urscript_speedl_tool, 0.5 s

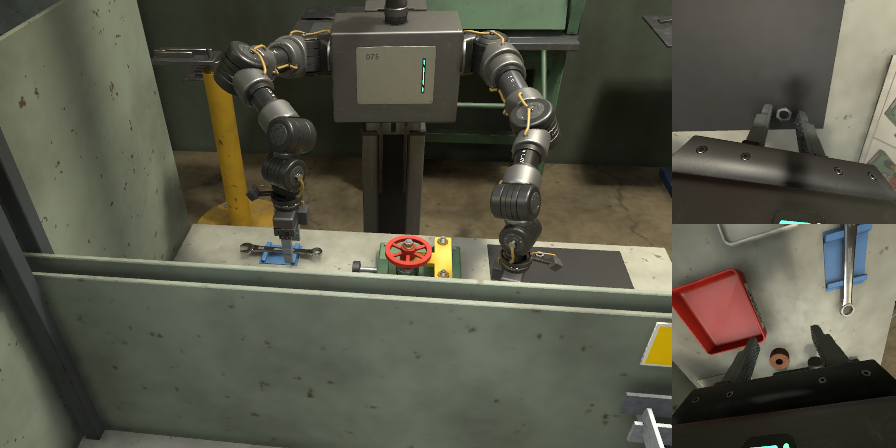R -139 870 1076, 0 100 0, 14 0 99, 72. L 363 999 997, 0 100 0, -38 0 -92, 33. Camera 1019, -2 60 80, 100 4 0

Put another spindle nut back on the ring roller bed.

speedl(in_tool([0.000, 0.000, 0.000, 0.00, 0.00, 0.00]), a=5) # right
rq_move(88) # right
speedl(in_tool([-0.001, -0.001, 0.003, 0.00, 0.00, 0.00]), a=5) # left
rq_move(254) # left
